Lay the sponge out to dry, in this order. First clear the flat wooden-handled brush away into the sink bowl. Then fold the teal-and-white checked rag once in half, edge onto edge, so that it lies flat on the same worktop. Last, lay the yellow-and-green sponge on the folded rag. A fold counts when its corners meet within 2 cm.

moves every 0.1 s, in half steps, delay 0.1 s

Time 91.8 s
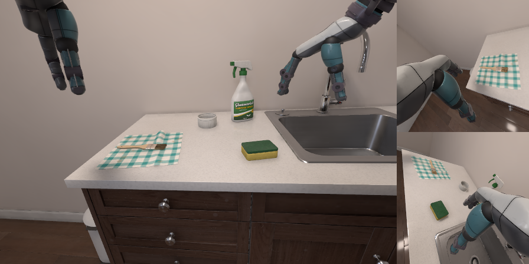C523 R572529372499600500438500579119t521486652i530630654m506630655e683538335 L438511342501600500561500421119t522514652i530370654m506370654e400499228

hold
R500494500 L502494499e497516510
R501480497e500484500 L502478499e497532529
R501462497e501466497 L502462499e501534540
R500450500e503450497 L499450498e506520542
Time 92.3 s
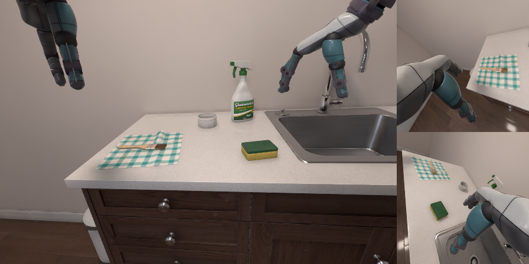C523 R572524372499600500438499579119t521486652i530630654m506630655e683534335 L439506342501600500561500421119t522514652i530370654m506370654e400503233

R500446500500500500500e504440494 L501444497e513512542
R500442500e504438494 L500444500e515506543
R500452500e505446496 L501454502e516504539
R499460503e505454496 L499464503e513506531
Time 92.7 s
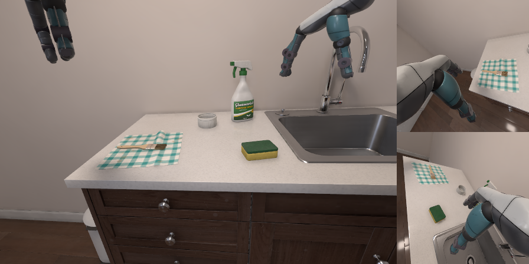C523 R572513371499600500438499579119t521486652i530630654m506630655e684521334 L439495342501600500561500421119t522514652i530370654m506370654e403505241

R498470501e503464497 L499472503e515510531
R498480501e501476497 L499484503e514518529
R498494501 L501496502e512516523
hold
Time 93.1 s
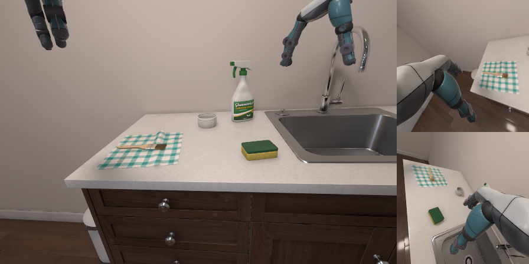C523 R572508372499600500439499579119t521486652i530630654m506630655e684516333 L439491342501600500561500421119t522514652i530370654m506370654e406508246

hold
hold
hold
Rm500499500
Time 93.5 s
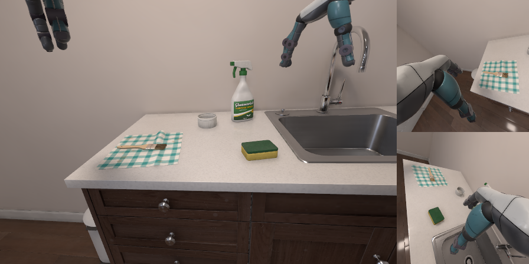C523 R572509372499600500439499579119t521486652i530630654m506630655e684516333 L439491342501600500561500421119t522514652i530370654m506370654e406508247

Ri498500500m500485501
Ri495500500m500447484
Ri493500499m502430455
Ri494500499m503445446
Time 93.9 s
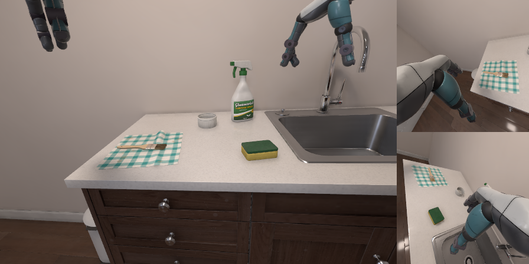C523 R572509372499600500439499579097t521486652i525629653m506578639e684516333 L439491342500600500561500421119t522514652i530370654m506370654e406508247

Rm502476459
hold
Rm500498492
Rm500499494
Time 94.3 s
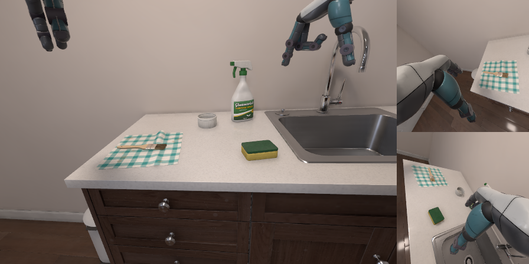C523 R572509372499600500439499579085t521486652i522629653m508554596e684516333 L439491342500600500561500421119t522514652i530370654m506370654e406508247

R501500502t500501500i499492502 L499502503t500499500i500501500m500501500
R498508518498496505500t500504501i499488502 L486510515500506500500t500496501i500504501m500505500e493490486
R494520536493492511500t500508501i500486501 L473524531500512500500t500492501i500508501m500508500e484480467
R489534559490488519500t500510501i500488500 L456538549500518500500t500490501i500510501m500510500e480470456
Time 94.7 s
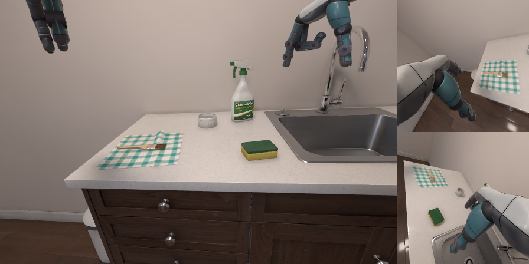C523 R571511376494600497436499576072t522492653i521615654m508554593e684520334 L435494346500600499557499418111t522508653i530377655m506376654e404506244

R485540573488484526500t500511500i500489500 L444550564500522500500t500489500i500510500m500511500e486478465
R485540573487482530500t500511500i500490499 L437556573502524499500t500489500i500510500m500511500e491508486
R486534562485482531500t499511500i500489493 L435558576504526499500t499489500i500510500m500511500e499530504
R483534555483484529500t500511500i502489487 L433566574502528499500t500489500i500511500m500511500e505546520
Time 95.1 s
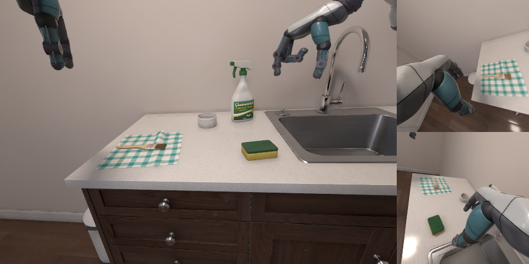C523 R568519389477596486428493569054t522504653i522603653m508554593e681534335 L424505359500600498543498410087t522496653i530388655m506388654e403507241

R476524551484486527500t500510497i503490483 L435552574504526501500t500489500i500511500m500511500e511544526
R465526533484492521500t501510491i503491488 L443556560502522499500t500489500i500510500m500511500
R457510517488498513500t502511483i502491493 L457538551503518501500t500490500i500510500m500511500
R453506504489502506500t502509483i500497498e505436507 L461534541503516501500t500494500i500504500m500502500
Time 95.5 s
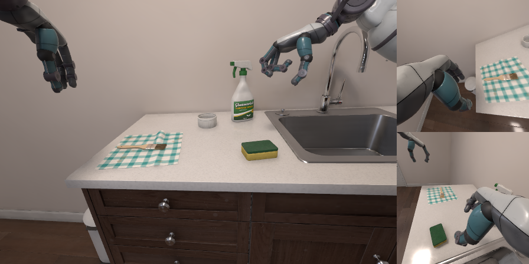C523 R560522396465590473425490565033t523518645i525590636m508554593e680532336 L412515372501600499527499404061t521483653i530402655m506402655e406513247

R458502500491504503500t501509488i500497499 L468528535503514501500t500502500i500501500m500501500
R466500499496506501500t500509495i500497500 L475520526503510501500t500501500i500502500m500502500
R471498497500506500500t500500502i500498499e483506517 L484514521503506501500t500497500
R475500494501506497500t500505501i501492498m501500497 L487514517502506499500t501485498i500510498m500504499
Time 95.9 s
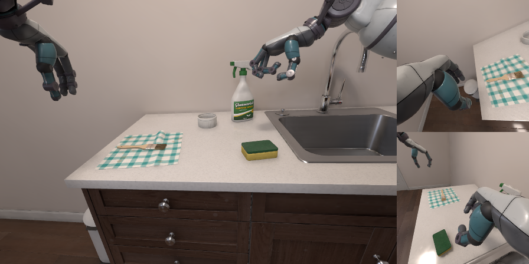C523 R553523396464589471427493568021t524528634i525586635m508554593e679525338 L407519378500600500520500402057t521482653i530405655m506405654e408515251

R476496493501508496500t500497499i500499500m500501500 L487514517500506500500t500499500i500501500m500501500
R474496492501508496500t500501498i500500501e467536526 L484512516t500501500i500499500
R475496494501508496500t500503499m500500502e463538528 L486512515501504502500
R476498493501506496500t501507498i501494498m500500499e466534525 L486514515502506499500
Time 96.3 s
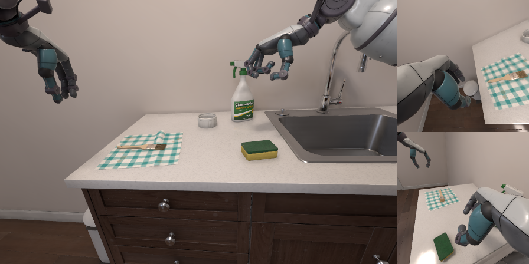C523 R548522395465590473430495572021t524528633i526584635m508555593e673532343 L404522382500600500516499401052t522478653i530406655m506405654e409516254

R476496493501506496500t501500500i500500501m501500500e464526525 L489514517502508499500
R470496494502508493500t500501500e456530530 L483516519500508500500
R449498493502514489500i499504501m500500501e427540547 L470526534501512502500
R423500491503522484500e399532563 L456538549501516502500
